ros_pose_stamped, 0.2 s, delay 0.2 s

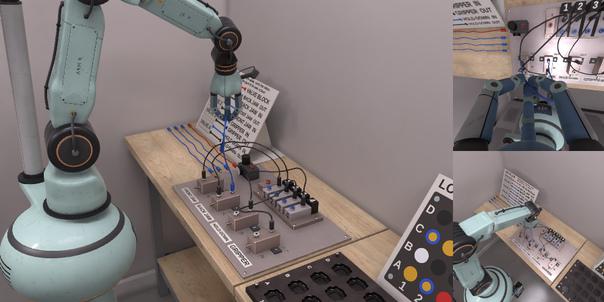R 431 -35 278, 14 18 -97, -63 -74 -23, 4, tips 0 -15 148, 7 4 146, -7 3 146. Camera -279 -1015 755, 53 73 -44, 81 -59 -2
pose: {position: {x: 0.4315, y: -0.0355, z: 0.2783}, orientation: {x: -0.932, y: 0.343, z: -0.036, w: 0.112}}
gripper: {position: 0.0040}
thumb: {thumb_x: 0.0000, thumb_y: -0.0148, thumb_z: 0.1479}
index: {index_x: 0.0067, index_y: 0.0038, index_z: 0.1459}
middle: {middle_x: -0.0067, middle_y: 0.0033, middle_z: 0.1458}

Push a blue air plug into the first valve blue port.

pose: {position: {x: 0.4512, y: -0.0771, z: 0.2741}, orientation: {x: -0.918, y: 0.390, z: -0.026, w: 0.074}}
gripper: {position: 0.0024}
thumb: {thumb_x: 0.0000, thumb_y: -0.0139, thumb_z: 0.1473}
index: {index_x: 0.0057, index_y: 0.0038, index_z: 0.1457}
middle: {middle_x: -0.0057, middle_y: 0.0032, middle_z: 0.1459}
